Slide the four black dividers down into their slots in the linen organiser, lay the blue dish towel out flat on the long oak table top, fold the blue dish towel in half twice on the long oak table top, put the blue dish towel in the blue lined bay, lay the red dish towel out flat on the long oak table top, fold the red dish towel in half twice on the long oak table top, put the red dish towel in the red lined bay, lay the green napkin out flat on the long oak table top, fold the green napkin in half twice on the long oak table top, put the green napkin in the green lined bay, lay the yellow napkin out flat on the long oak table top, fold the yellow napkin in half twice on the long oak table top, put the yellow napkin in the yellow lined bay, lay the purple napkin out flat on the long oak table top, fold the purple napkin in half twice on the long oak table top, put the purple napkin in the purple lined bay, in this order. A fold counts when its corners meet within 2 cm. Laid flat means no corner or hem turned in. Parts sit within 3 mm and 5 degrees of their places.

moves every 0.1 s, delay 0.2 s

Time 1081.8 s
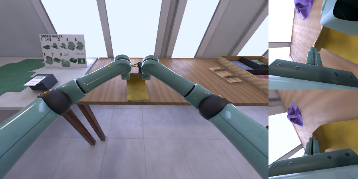C542 R519587386496567574496574433002e573565297 L491585385504567575504574433002e433560298 E500542

R504513480496500500500 L504514475496499501500
R503510481498499500500 L504512476498499500500
R502508482501498500500 L504510478501498500500
R502508483502497500500 L504508479502497500500
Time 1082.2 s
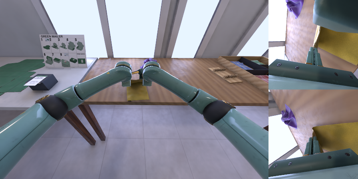C542 R520593377496570571496571429002e577569294 L492592374503571571504571429002e430565297 E500542

R502508483503497500500 L505508479502497500500
R503507483503497500500 L503508480503497500500
R502506483503498500500 L502508481504497500500
R502506485505498500500 L502507483506497500500
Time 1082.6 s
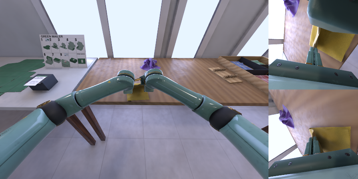C542 R521597370493568573499573431002e583574291 L494596365501569572507572431002e429570294 E500542

R502506486508499501500 L501506486508498501500
R501506488510499501500 L501506486509498501500
R501506489510499500500 L501506487510498501500
R501506489510499501500 L501506488511498501500
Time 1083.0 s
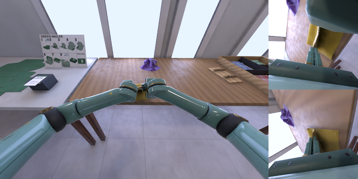C542 R522600363491562578500578438002e589579286 L494599358498562578509578438002e428576291 E500542

R501506490511500501500 L501506489511498501500e499509495
R500506492512500501500 L501506492511499501500
R500505494512500501500 L501505494511500501500
R500504494511500501500 L501505494511499501500
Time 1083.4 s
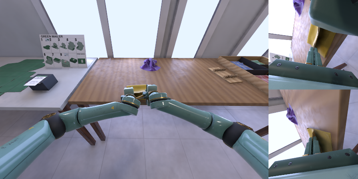C542 R522603359489549586500587450002e593584280 L495602353495549587509587452002e427581289 E500542

R500503495510501501500 L500504495510499501500
R500503497507501501500 L500503496507500501500
R500502498505500500500 L500501498504500501500
L500500499502500500500
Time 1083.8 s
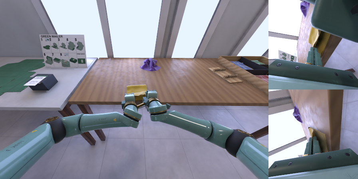C542 R522604356489534593498594465002e594589276 L495604350493535594508594466002e427584286 E500542

L500500499501500500500
R500500499
Re501497502
hold
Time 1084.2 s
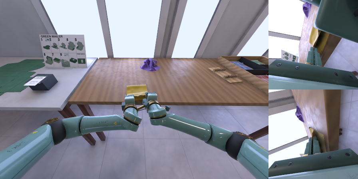C542 R522605356489530595498595469002e594590275 L495605350493531595508595470002e427585286 E500542

hold
hold
R500501500499500500500 L500501499499500500500
R500502499498500500500 L501502498498500500500
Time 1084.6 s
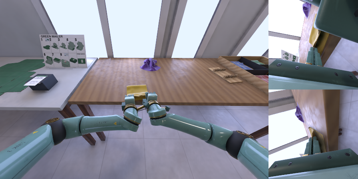C542 R522605356489530595498595469002e595589275 L495605350493531595508595470002e427585286 E500542

R500503497497500500500 L501504497497500500500
R500505496496500500500 L500505497496500499500
R500505497497500500500 L500504497497500499500
R500502498498500500500 L500503498498500500500
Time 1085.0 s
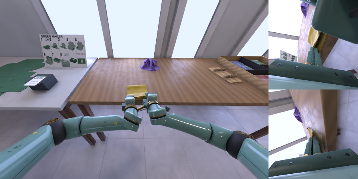C542 R522607355489534593498594466002e595589275 L495606349493534594508594466002e428586285 E500542

R500501499
hold
hold
hold
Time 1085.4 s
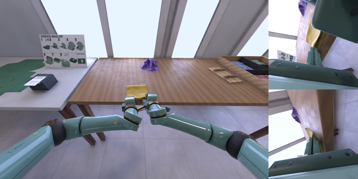C542 R522608355489536593498593463002e595589275 L495608349493537593508593464002e428586285 E500542

hold
R500499499500500500514 L500499499500500500514
hold
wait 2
R500501499 L500501500
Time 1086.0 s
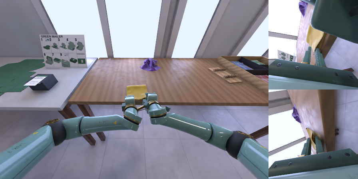C542 R522607355489536593498593464015e595589275 L495607349493537593508593464015e428586285 E500542

R500500500 L500500500
R500499500 L500498500
R500498500 L500497499
L500497499
R500498499 L500498500
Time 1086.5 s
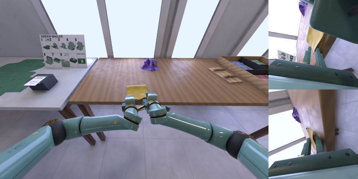C542 R522607355489536593498593463016e595589275 L495607349493537593508593464016e428586285 E500542

R500498499
hold
hold
hold
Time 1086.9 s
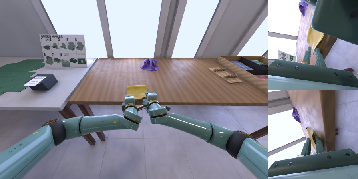C542 R522607355489537592498593463016e595589275 L495606349493537593508593464016e428586285 E500542

R500499499 L500499498
R500499497 L500498496
R500499494 L500498495
R500499491 L500498493
R501499490 L501498491
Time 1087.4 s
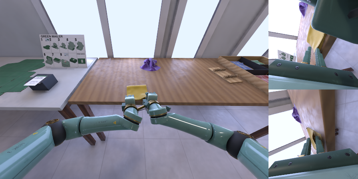C542 R522606354489537592498593463016e595589275 L495606348493537593508593463016e428586285 E500542

R501499491 L501498490e500502499
R501498491 L501498490
R500497491 L500498491
R501496491499500500500 L501497491499500500500
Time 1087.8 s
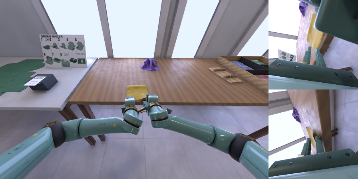C542 R523606350489537592498593463016e596590273 L496605344493537593508593463016e427587284 E500542

R501496490497500499500 L501495491498500500500
R502493489495500499500 L501493489495500499500
R501491488492499499500e502495503 L500491488492500499500
R501490489491499499500e501494505 L501490488491501500500
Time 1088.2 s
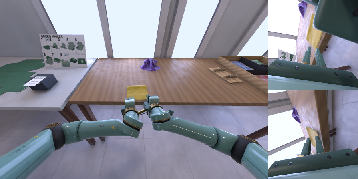C542 R523604346489539591499592460016e597591272 L496604340493540592508592461016e428589283 E500542

R501490491492500499500 L501490490492501500500
R501492493494500500500 L501492493494500499500
R500494495496500500500 L501495495496500499500
hold
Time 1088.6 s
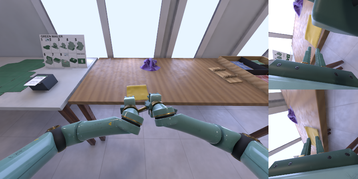C542 R524601341489550586500586450016e597589273 L496600335495551586509586450016e429591281 E500542

L500499499
hold
hold
R500499502 L499500503
R499499506499500500500 L499499507499500500500
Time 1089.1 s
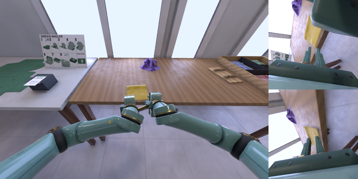C542 R524600341489552585500585447016e597589274 L497599335495553585509585448016e430592281 E500542

R498499511498500500500 L499499513498500500500
R498500515497500500500 L499499518498500500500
R498500518497500500500 L498499522497500500500e498485511
R498499520497500499500 L498499523497500499500e498484512
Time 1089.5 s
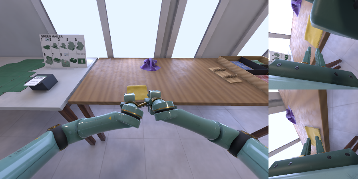C542 R523600344489554583500584446016e596588275 L496599339495554584509584446016e430590282 E500542

R498499520497499500500 L498499522497500499500
R498499519497499500500 L498500522497500500500
R499498518498500500500 L499499522497501500500
R498499517498500500500 L499499521497501499500
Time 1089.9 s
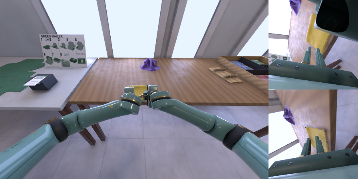C542 R522600353489558581501581442016e593585280 L495599349495558581510581442016e430584287 E500542

R499499513498500500500 L499499515
R499499507 L500499509
R500498503 L500499503500500500500
hold
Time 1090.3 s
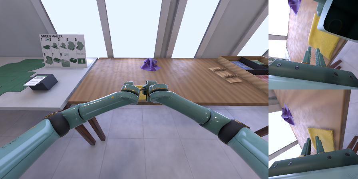C542 R522600360489561579501579439016e590582283 L495599357496561579510579439016e430580290 E500542

L500499500
hold
hold
hold
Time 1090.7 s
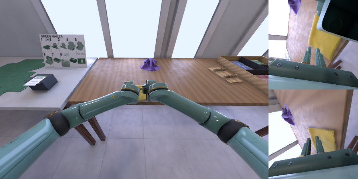C542 R522599361489561579501579439016e590582283 L495599358496561579510579439016e431580290 E500542

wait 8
R499501500502500500500 L500501499502500500500
R499503500504500500500 L500503500504500501500
R500506501507500500500 L500507501507500501500
R501508502511501501500 L501510502511500501500
R500511502513501501500 L500510502513499501500
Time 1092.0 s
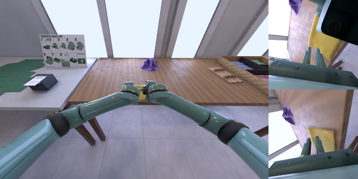C542 R522600361489558580501581441016e590583283 L495599358495559581509581442016e430580290 E500542

R500510501512500501500 L500509501512499501500
R500509500509500501500 L500508500509500501500
R500507499 L500507500505500500500e499500499
R500505499502500500500 L500505500
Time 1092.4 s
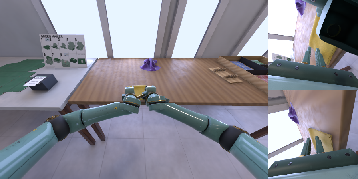C542 R522604362489544589500590456016e591587279 L495604359494544589509589456016e430583287 E500542

R500504499 L500504499
R500503500 L500503499
R499503500 L500502500
hold
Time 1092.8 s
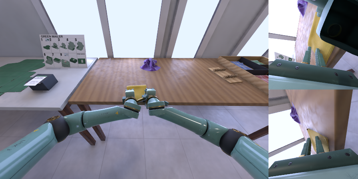C542 R522607362489540591499592460016e591589277 L495607359494540591509591460016e430584287 E500542

hold
R500503499 L500501499
L500501498
R500503497 L500501497
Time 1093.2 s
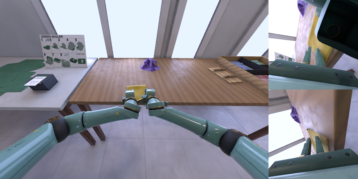C542 R521607362489539591499592461015e591589277 L495607359494540591509592461015e430584287 E500542

R500503495499501500500 L500501496499501500500
R500503494 L500501496
R500503494498501500500e501500500 L500501495500501500500
R501503494498502500500 L500501495500501500500
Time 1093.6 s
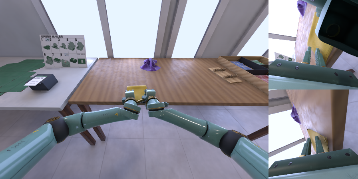C542 R522607361490539592499592461015e591590277 L495607358494540591508591460015e429584287 E500542

R501503494 L500501495499501500500
R500503494 L501501495499501500500
R501503494499501500500 L501501495499501500500
R501503495
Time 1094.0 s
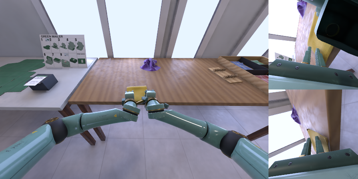C542 R522607359492539592498592461015e591590276 L495607356496540592508591460015e428585286 E500542

L500501498500501500500
R500503498
hold
L500501499499500500500
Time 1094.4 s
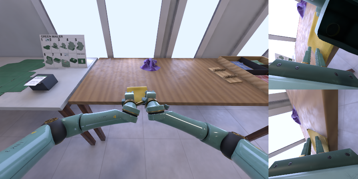C542 R522607357492539592498592461015e591591275 L495607355497540592507592461015e427585286 E500542

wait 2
R500503498 L500501498
R500502497498501500500 L500501497
R500502494 L500501495499501500500
R500503493499502500500 L500501494499502500500
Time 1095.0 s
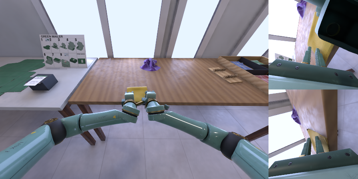C542 R522607357493539592498592461015e591591275 L495607355497540592507592460015e427585286 E500542

R500503492 L501501493500502500500
R500503491499502500500 L501501493500502500500
R500503491 L500502493
R500503491499502500500 L500502493499501500500
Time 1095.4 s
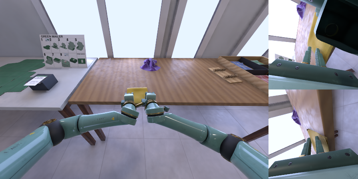C542 R522607354495539592497592461015e591593274 L496607352499540592506592460015e426586285 E500542

R500503491 L501501493499502500500
R500502491498501500500 L500501493
R500503493498501500500 L500501495499501500500
R500503495 L500501496
